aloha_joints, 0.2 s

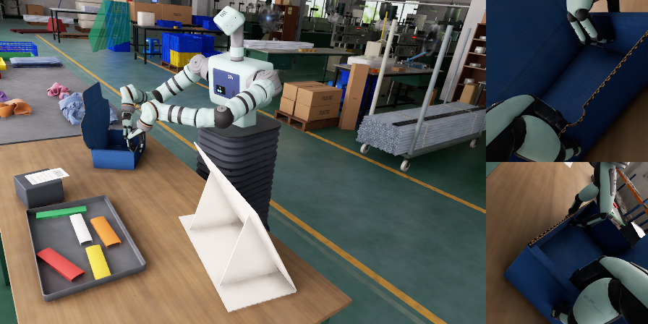R joints 38 39 -21 100 85 -97 18, 519 -193 847, -8 -9 -99, 67 74 -12, 4, tips 13 32 103, 18 47 103, 3 48 103. L joints 75 22 -62 70 82 -75 36, 568 -32 847, -13 12 -98, -70 70 18, 0, tips 12 -33 104, 18 -43 104, 3 -43 105. Torso joints 230. Base. Camera 1300 1231 1462, -68 -61 -40, -70 71 10
[1.306, 0.380, -1.073, 1.215, 1.429, -1.312, 0.634, 0.00, 0.012, -0.033, 0.104, 0.018, -0.043, 0.104, 0.003, -0.043, 0.105, 0.671, 0.683, -0.361, 1.739, 1.481, -1.686, 0.306, 0.04, 0.013, 0.032, 0.103, 0.018, 0.047, 0.103, 0.003, 0.048, 0.103, 0.230, 0.000, 0.000, 0.000]

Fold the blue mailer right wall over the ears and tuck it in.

[1.324, 0.341, -1.065, 1.130, 1.436, -1.292, 0.563, 0.00, 0.018, -0.070, 0.080, 0.016, -0.025, 0.094, 0.005, -0.028, 0.095, 0.677, 0.683, -0.353, 1.712, 1.478, -1.678, 0.296, 0.01, 0.017, 0.062, 0.086, 0.016, 0.028, 0.093, 0.004, 0.039, 0.099, 0.230, 0.000, 0.000, 0.000]
